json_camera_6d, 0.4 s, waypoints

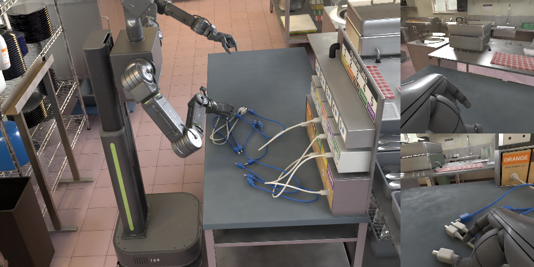R 125 -113 2202, 23 15 96, 97 6 -24, 15, tips 13 20 104, 13 58 105, 5 36 62, -8 33 55, -18 33 50. L 160 -407 2305, 47 88 -2, -77 41 -48, 17, tips 13 -19 104, 13 -60 105, 5 -37 62, -8 -34 56, -18 -33 50. Base. Camera 1178, -9 -83 -55
{"right": {"position": [0.125, -0.113, 2.202], "rotation": [0.092, -0.988, 0.127, 0.968, 0.059, -0.245], "gripper": 0.015, "thumb": [0.013, 0.020, 0.104], "index": [0.013, 0.058, 0.105], "middle": [0.005, 0.036, 0.062], "ring": [-0.008, 0.033, 0.055], "little": [-0.018, 0.033, 0.050]}, "left": {"position": [0.160, -0.407, 2.305], "rotation": [0.419, -0.244, -0.875, -0.775, 0.406, -0.485], "gripper": 0.017, "thumb": [0.013, -0.019, 0.104], "index": [0.013, -0.060, 0.105], "middle": [0.005, -0.037, 0.062], "ring": [-0.008, -0.034, 0.056], "little": [-0.018, -0.033, 0.050]}, "base": [0.000, 0.000, 0.000]}

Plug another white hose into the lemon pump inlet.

{"right": {"position": [0.133, -0.114, 2.230], "rotation": [0.091, -0.982, 0.167, 0.973, 0.052, -0.226], "gripper": 0.014, "thumb": [0.013, 0.021, 0.104], "index": [0.013, 0.058, 0.105], "middle": [0.005, 0.037, 0.061], "ring": [-0.008, 0.033, 0.055], "little": [-0.018, 0.033, 0.050]}, "left": {"position": [0.160, -0.407, 2.305], "rotation": [0.419, -0.244, -0.874, -0.775, 0.406, -0.485], "gripper": 0.017, "thumb": [0.013, -0.019, 0.104], "index": [0.013, -0.059, 0.105], "middle": [0.005, -0.037, 0.062], "ring": [-0.008, -0.034, 0.056], "little": [-0.018, -0.033, 0.051]}, "base": [0.000, 0.000, 0.000]}
